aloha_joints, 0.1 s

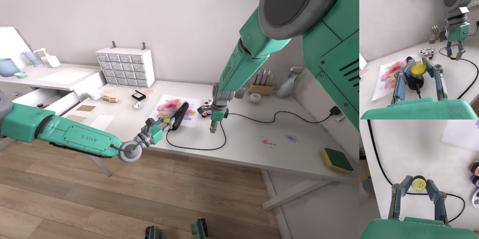R joints 126 -13 -4 94 20 -33 101, 541 -235 110, 0 0 -100, 94 -34 0, 33. L joints 93 23 50 113 138 -58 -46, 536 -13 201, 71 -71 0, -71 -71 0, 17. Torso joints 251. Base. Camera 128 -9 568, 73 -9 -67, -12 -99 0
[1.621, 0.398, 0.879, 1.969, 2.409, -1.016, -0.801, 0.15, 2.198, -0.218, -0.077, 1.637, 0.353, -0.580, 1.755, 0.28, 0.251, 0.000, 0.000, 0.000]

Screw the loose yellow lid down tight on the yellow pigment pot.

[1.620, 0.398, 0.879, 1.969, 2.410, -1.016, -0.801, 0.00, 2.304, -0.217, -0.028, 1.655, 0.275, -0.654, 1.644, 0.00, 0.251, 0.000, 0.000, 0.000]
